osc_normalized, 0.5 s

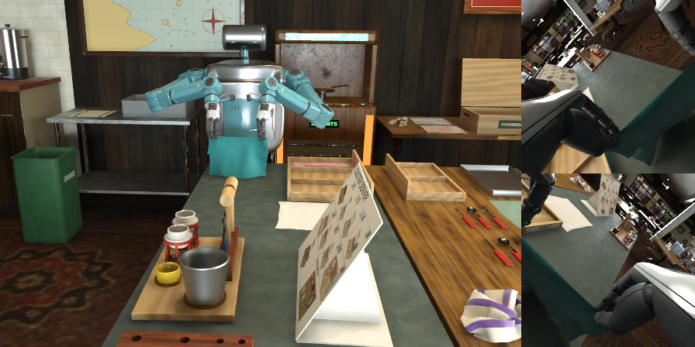R 507 -86 176, 0 0 -100, 100 6 0, 0, tips 15 32 124, 20 47 124, 4 45 125. L 502 106 177, -1 0 -100, -100 5 1, 0, tips 15 -39 124, 21 -52 126, 4 -55 124. Base. Camera 2456 212 601, -96 -5 -28, -6 100 1

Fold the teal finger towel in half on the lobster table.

[0.045, 0.000, -0.090, 0.000, 0.000, 0.000, 1.00, 0.000, 0.000, 0.000, 0.000, 0.000, 0.000, 0.000, 0.000, 0.000, 0.039, 0.005, -0.093, 0.000, 0.000, 0.000, 1.00, 0.000, 0.000, 0.000, 0.000, 0.000, 0.000, 0.000, 0.000, 0.000, 0.000, 0.000, 0.000]
